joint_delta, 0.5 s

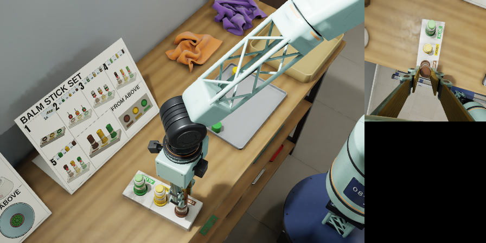R joints 36 29 105 0 46 46, 617 -420 140, 0 0 -100, -99 -15 0, 32. Torso joints 60. Camera 1027 -110 1194, -47 -35 -81, -61 79 1

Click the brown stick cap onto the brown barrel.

R500506506500487500468
